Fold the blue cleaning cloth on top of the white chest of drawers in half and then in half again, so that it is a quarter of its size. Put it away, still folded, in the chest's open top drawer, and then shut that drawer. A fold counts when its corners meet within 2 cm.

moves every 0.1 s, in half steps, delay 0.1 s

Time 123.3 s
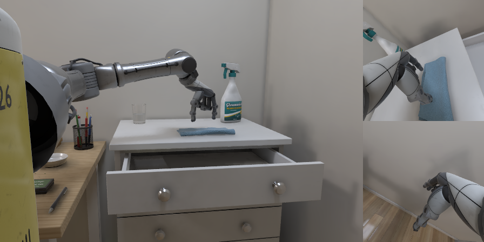C510 R572494306500600500599500514104t509490633i525612635m507613635r489613631e552464217 L518543498501600501412501452053t511496633i516402635m507453580r489457571e425509436

L497510491500554498500
L499506494500542500500
L499502494500528500500
hold
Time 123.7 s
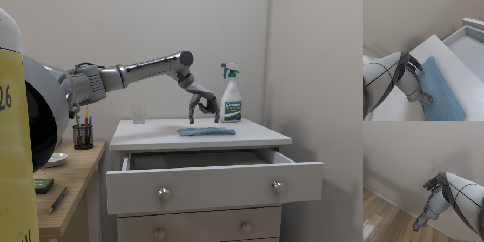C510 R572494306500600500599500514104t509490633i525612635m507613635r489613631e552464217 L519545498502600500402502483053t511496633i516402635m507453580r489457571e430511437

hold
L496496497
hold
L496506497
L497518493502502500500
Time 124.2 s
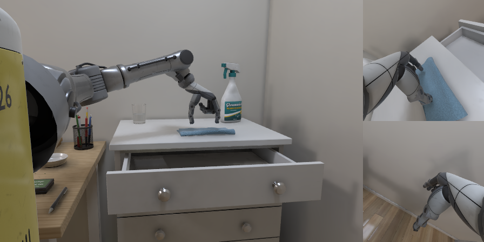C510 R572494305500600500599500514104t509490633i525612635m507613635r489613631e551464217 L519546497502600500401502484053t511496633i516402635m507453580r489457571e430512437

L497526491
L497526493500502500500e500508502
L499522494t500502500i500498500
L499516496
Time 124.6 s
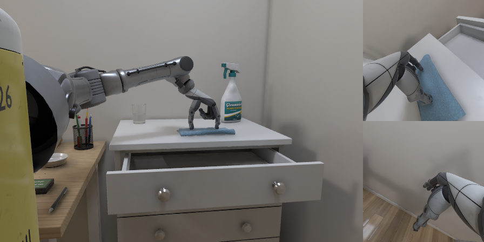C510 R572494306500600500599500514104t509490633i525612635m507613635r489613631e551464217 L518551497502600500401502485053t511496633i516402635m507453580r489457571e429514437

L496512497
Lt500502500i500499500
hold
Li500499500
Lt500503501
